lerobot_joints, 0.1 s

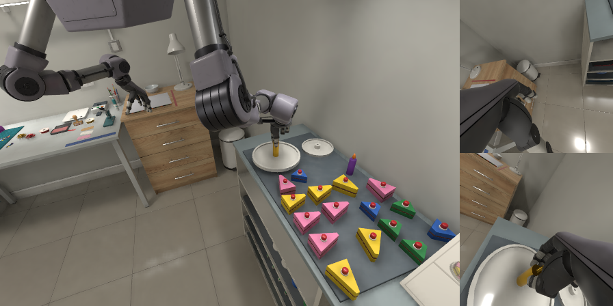R joints -32 21 106 36 -40 -27, 274 -327 103, -1 1 -100, 92 40 -1, 16, tips 15 31 124, 22 62 125, 5 62 125, -12 42 56, -27 39 52. L joints -46 13 135 6 -72 6, 167 305 213, -33 4 -94, -94 5 34, 96, tips 15 12 123, 26 -105 124, 5 -106 125, -16 -106 122, -40 -102 103. Torso joints 718. Base. Camera -447 -565 604, 68 44 -58, 47 -88 -11
{"right_j1.pos": -31.6, "right_j2.pos": 20.7, "right_j3.pos": 106.3, "right_j4.pos": 35.5, "right_j5.pos": -39.9, "right_j6.pos": -27.2, "right_grip.pos": 16, "right_thumb_x.pos": 14.7, "right_thumb_y.pos": 31.2, "right_thumb_z.pos": 123.9, "right_index_x.pos": 21.7, "right_index_y.pos": 61.5, "right_index_z.pos": 125.2, "right_middle_x.pos": 5.0, "right_middle_y.pos": 62.4, "right_middle_z.pos": 125.3, "right_ring_x.pos": -11.7, "right_ring_y.pos": 42.1, "right_ring_z.pos": 56.1, "right_little_x.pos": -27.5, "right_little_y.pos": 39.0, "right_little_z.pos": 51.9, "left_j1.pos": -45.9, "left_j2.pos": 12.7, "left_j3.pos": 135.3, "left_j4.pos": 5.7, "left_j5.pos": -71.6, "left_j6.pos": 5.8, "left_grip.pos": 100, "left_thumb_x.pos": 15.0, "left_thumb_y.pos": 12.0, "left_thumb_z.pos": 123.1, "left_index_x.pos": 25.9, "left_index_y.pos": -105.4, "left_index_z.pos": 124.4, "left_middle_x.pos": 5.0, "left_middle_y.pos": -106.2, "left_middle_z.pos": 125.3, "left_ring_x.pos": -16.1, "left_ring_y.pos": -106.3, "left_ring_z.pos": 121.7, "left_little_x.pos": -39.7, "left_little_y.pos": -102.0, "left_little_z.pos": 103.2, "t1.pos": 717.9, "forward.pos": 0.0, "left.pos": 0.0, "turn_left.pos": 0.0}

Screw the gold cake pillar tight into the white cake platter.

{"right_j1.pos": -33.0, "right_j2.pos": 10.9, "right_j3.pos": 104.6, "right_j4.pos": 5.4, "right_j5.pos": -34.4, "right_j6.pos": 6.2, "right_grip.pos": 1, "right_thumb_x.pos": 20.9, "right_thumb_y.pos": 67.7, "right_thumb_z.pos": 106.0, "right_index_x.pos": 19.8, "right_index_y.pos": 42.8, "right_index_z.pos": 117.4, "right_middle_x.pos": 5.0, "right_middle_y.pos": 43.8, "right_middle_z.pos": 116.3, "right_ring_x.pos": -11.6, "right_ring_y.pos": 42.5, "right_ring_z.pos": 55.8, "right_little_x.pos": -27.2, "right_little_y.pos": 39.0, "right_little_z.pos": 51.9, "left_j1.pos": -45.9, "left_j2.pos": 12.4, "left_j3.pos": 135.3, "left_j4.pos": 5.6, "left_j5.pos": -71.7, "left_j6.pos": 5.6, "left_grip.pos": 100, "left_thumb_x.pos": 15.0, "left_thumb_y.pos": 11.9, "left_thumb_z.pos": 123.1, "left_index_x.pos": 25.9, "left_index_y.pos": -105.4, "left_index_z.pos": 124.4, "left_middle_x.pos": 5.0, "left_middle_y.pos": -106.2, "left_middle_z.pos": 125.3, "left_ring_x.pos": -16.1, "left_ring_y.pos": -106.3, "left_ring_z.pos": 121.7, "left_little_x.pos": -39.7, "left_little_y.pos": -102.0, "left_little_z.pos": 103.2, "t1.pos": 717.9, "forward.pos": 0.0, "left.pos": 0.0, "turn_left.pos": 0.0}
